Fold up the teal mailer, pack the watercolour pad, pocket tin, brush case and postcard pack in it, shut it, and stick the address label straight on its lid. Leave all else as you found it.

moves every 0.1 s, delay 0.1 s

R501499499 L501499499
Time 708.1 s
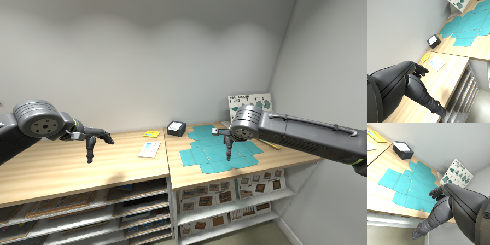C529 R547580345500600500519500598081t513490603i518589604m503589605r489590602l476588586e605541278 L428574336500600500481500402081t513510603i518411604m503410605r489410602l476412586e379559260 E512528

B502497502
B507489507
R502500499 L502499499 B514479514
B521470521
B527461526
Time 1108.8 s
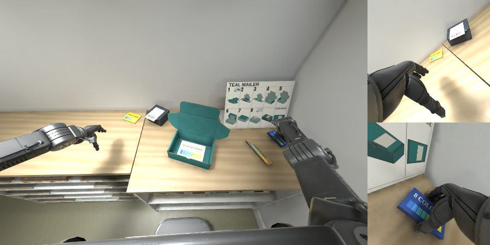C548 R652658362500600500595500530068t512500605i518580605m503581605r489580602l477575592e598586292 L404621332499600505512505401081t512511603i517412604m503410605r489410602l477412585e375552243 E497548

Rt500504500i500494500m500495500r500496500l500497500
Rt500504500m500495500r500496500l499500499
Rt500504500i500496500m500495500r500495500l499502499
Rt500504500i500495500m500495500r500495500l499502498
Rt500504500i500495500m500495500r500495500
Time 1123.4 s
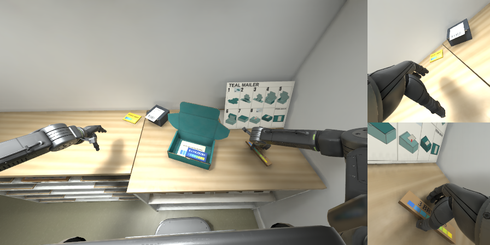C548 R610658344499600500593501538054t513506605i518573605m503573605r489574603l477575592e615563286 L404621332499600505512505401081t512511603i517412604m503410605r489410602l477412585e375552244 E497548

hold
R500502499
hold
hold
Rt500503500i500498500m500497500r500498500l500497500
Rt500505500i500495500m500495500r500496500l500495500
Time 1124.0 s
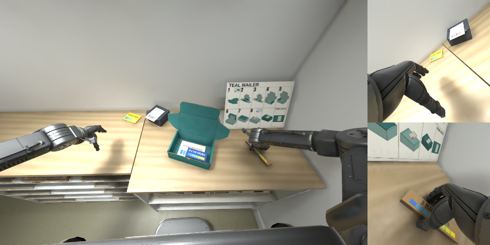C548 R610659345500600500593500537054t513506605i518573605m503573605r489574603l477575592e615564287 L404621333499600505512505401081t512511603i517412604m503410605r489410602l477412585e375552244 E497548

Rl500495500
Rt500505500m500495500r500495500l500496500
Rt500505500i500495500m500495500r500495500l500495500
Rm500495500r500495500l500495500
Rt500504500i500495500m500495500r500495500l500495500
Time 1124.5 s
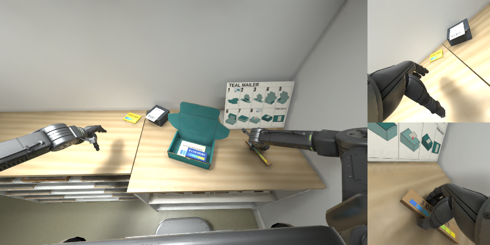C548 R610659345500600500593500537044t513511605i518570605m503566605r489566603l477566592e615564287 L404621333499600505512505401081t512511603i517412604m503410605r489410602l477412585e375552244 E497548

Rt500504500i500495500m500495500r500494500l500495500
Rt500504500m500496500r500494500l500495500
R501501499t500505500i500495500m500496500r500494500l500495500
R501500499t500505500i500495500m500496500r500494500l500495500
Rt500505500m500496500r500494500l500495500
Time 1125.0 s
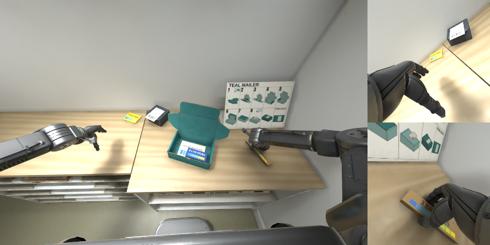C548 R610659345500600500593500537036t513514605i518567606m503559605r489558603l477559592e615564286 L404621333499600505512505401081t512511603i517412604m503410605r489410602l477412585e375552244 E497548

Rt500500499i500495500m500496501r500499499l500495500
R500500499i500494500m500500501l500495500
Rm500501500l500495500
Rt500501500i500494500l500495500
Ri500494500l500495500
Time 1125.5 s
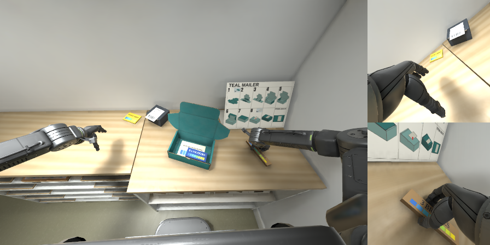C548 R610659345500600500593500537034t513513604i518561606m503558606r489558602l477552592e615564286 L404621333499600505512505401081t512511603i517412604m503410605r489410602l477412585e375552244 E497548

Ri500493500l500495500
Ri500493499l500495500
Rt500503500i500497499m500499500l500499500
Rt500511499i500494498m500497499l500506500
Rt501518497i499492498m500496499r500499500
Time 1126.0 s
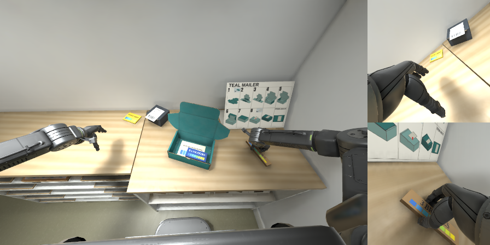C548 R610659345500600500593500537032t513513604i518557606m503558605r489558602l477546592e615564286 L404621333499600505512505401081t512511603i517412604m503410605r489410602l477412585e375552244 E497548

Rt501521495i499489497m500495498r500498500l500506500
Rt501519496
Rt501519496i500487497m500494499l501500500
Rr501497499l500499500
R500498499
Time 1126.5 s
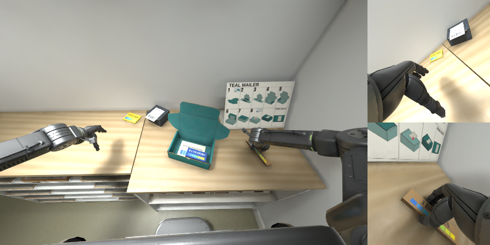C548 R610659345500600500593500537029t513516604i518557606m503557606r489557602l477553592e615564286 L404621332499600505512505401081t512511603i517412604m503410605r489410602l477412585e375552244 E497548

R500497499
R500493500
R499489499
R497482498
R495478496
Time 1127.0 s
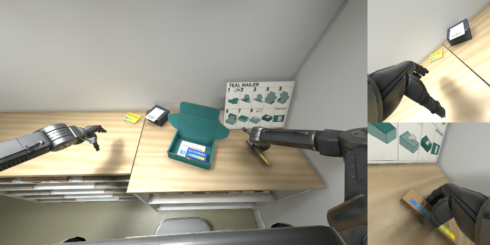C549 R610656345500600500593500537029t513516605i518557606m503557606r490557602l477552592e616562285 L404621332499600505512505401081t512511603i517412604m503410605r489410602l477412585e375552243 E497548

R495478496
R496482496
R497488498
hold
hold
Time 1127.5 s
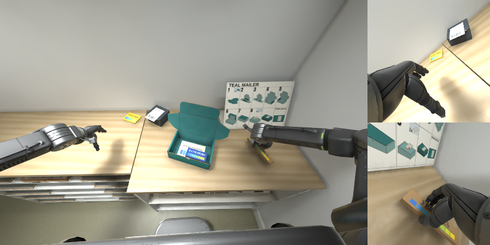C548 R608649344500600500593500538029t513516605i518557606m503557606r490557602l477552592e618560283 L404621332499600505512505401081t512511603i517412604m503410605r489410602l477412585e375552244 E497548

hold
Rm501495498r500499500
hold
hold
hold
hold
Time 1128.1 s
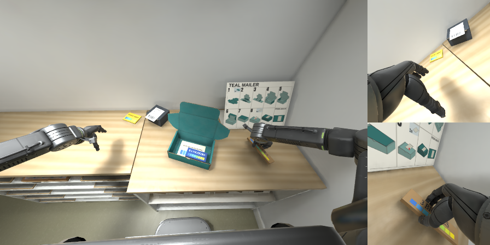C548 R608649344499600500593500537029t513516605i519557606m504557605r490557602l477552592e618559283 L404621332499600505512505401081t512511603i517412604m503410605r489410602l477412585e375552244 E497548

hold
R496495496500497499500
R491491492501493499500
R485485487501487499500t502520496r500498499
R481480483501483499500
R479477481501480499500
R478476481502479498500e513489480
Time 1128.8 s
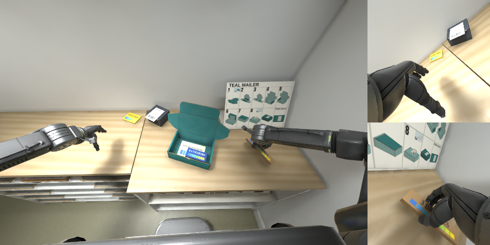C548 R602643339501600501585498553029t514516605i519557606m504557605r490557602l477552592e622557278 L404621332499600505512505401081t512511603i517412604m503410605r489410602l477412585e375552244 E497548

R477475481502479498500
R476476482501479498500
R475477481501479499500
R473479480501479499500
R466484480501481499500
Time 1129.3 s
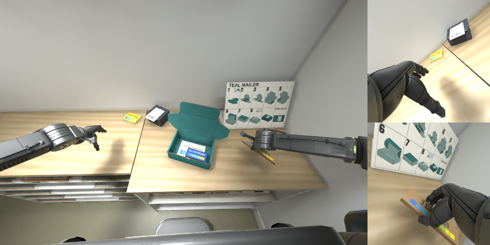C548 R593634332503600504566495575029t514516605i519557606m504557605r490557602l477552592e626554269 L404621333499600505512505401081t512511603i517412604m503410605r489410602l477412585e375552244 E497548

R458490480501483500500
R452494481500484500500e493499516
R449495481500484500500
R449495481500484500500
R449495481501485500500
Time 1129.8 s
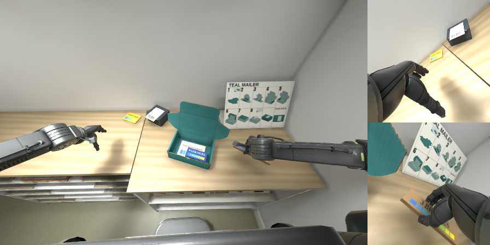C548 R576631326503600506548494587029t514516605i519557606m504557605r490557602l477552592e624554274 L404621333499600505512505401081t512511603i517412604m503410605r489410602l477412585e375552244 E497548

R449497487501487500500e475494541
R450498495501489500500e463483553 Le500501500
R451499506e451476559
R452499515500496500500e446477556
R451499520500498500500e443482550
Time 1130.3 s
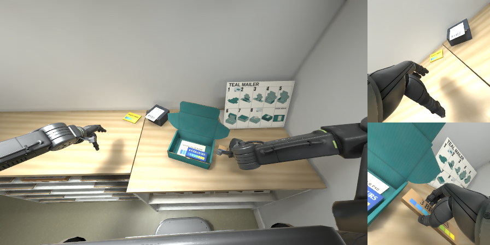C548 R556629323502600507534492594029t514516605i519557606m504557605r490557602l477552592e609548294 L404620333499600505512505401081t512511603i517412604m503410605r489410602l477412585e375552244 E497548

R450499521500498500500e444488542
R450500520
R450501520501498500500e449498529
R451501520501498500500e446494526 Le500498502
R452502521e446493522
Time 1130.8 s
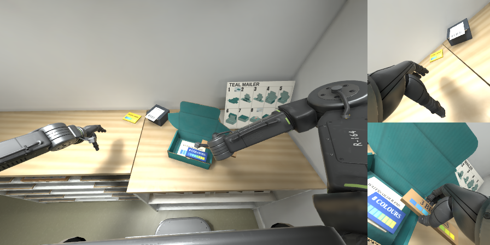C548 R536630332503600507532492594029t514516605i519557606m504557605r490557602l477552592e588545308 L404620332499600505512505401081t512511603i517412604m503410605r489410602l477412585e375552243 E497548

R453502521501498500500e447493518
R454503521e447493514
R457505524
R461508527
R469510526501499501500
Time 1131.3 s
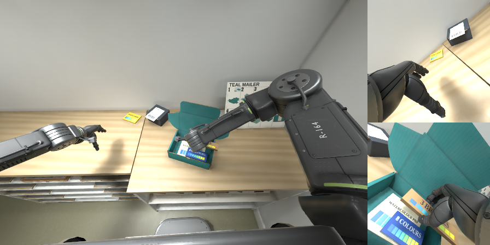C548 R516632342503600508530491595028t514516605i519557606m504557605r490557602l477552592e568544314 L405620332499600505512505401081t512511603i517412604m503410605r489410602l477412585e376552243 E497548

R477509522
R487506514
hold
hold
R501500499500500500500
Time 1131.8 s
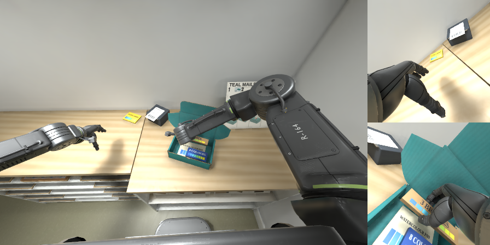C549 R509635348502600509529491595028t514516605i519557606m504557605r490557602l477552592e562548314 L405620332499600505512505401081t512511603i517412604m503410605r489410602l477412585e376552243 E497548

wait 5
R502499499
Rt501520495r500499500
hold
hold
R501504499
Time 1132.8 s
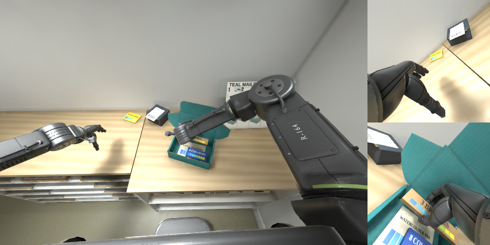C549 R510635348502600508529491595028t514516605i519557606m504557605r490557602l477552592e562548314 L405620332499600505512505401081t512511603i517412604m503410605r489410602l477412585e376552243 E497548

R501510499
R500518499
R500524499
R500529499499500501500
R501531499
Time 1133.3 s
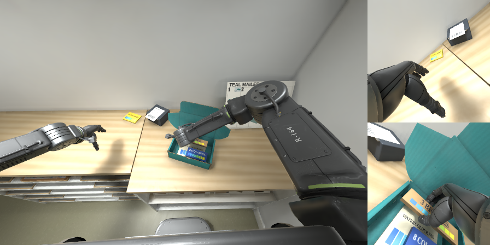C549 R509642348502600508529492595028t514516605i519557606m504557605r490557602l477552592e561553314 L405620332499600505512505401081t512511603i517412604m503410605r489410602l477412585e376552243 E497548

R502530499e500531497
R502528500
R502521500e502525496
R501515500
R501509499e504515497
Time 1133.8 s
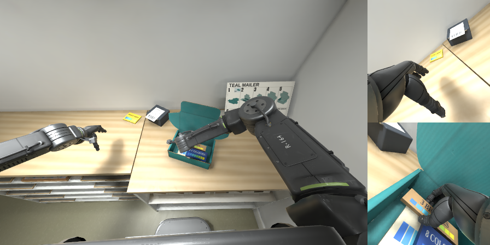C548 R509653349502600507530493595028t514516605i519557606m504557605r490557602l477552592e561564313 L405621332499600505512505401081t512511603i517412604m503410605r489410602l477412585e376552243 E497548

R501505499
R501503499
hold
hold
hold
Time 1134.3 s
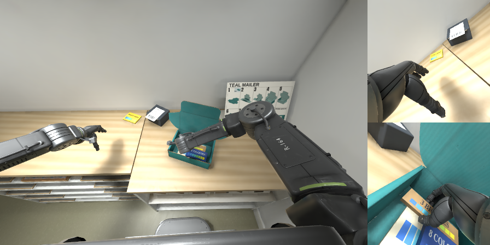C548 R509655349502600507529493595029t514515605i518557606m504557605r490557602l477552592e561567313 L405621332499600505512505401081t512511603i517412604m503410605r489410602l477412585e376552243 E497548

hold
Rt500510498i499494498m500497499r500499500
Rt501500500i500499500m500499500r500499500
R501499498t500499500i500501500m500501500r500501500l500501500
Rt500499500i500502500m500502500r500502500l500502500
R501498498t500499500i500502500m500503500r500503500l500503500
R501498498t500498500i500503500m500503500r500504500l500504500
Rt500497500i500506500m500506500r500505500l500508500
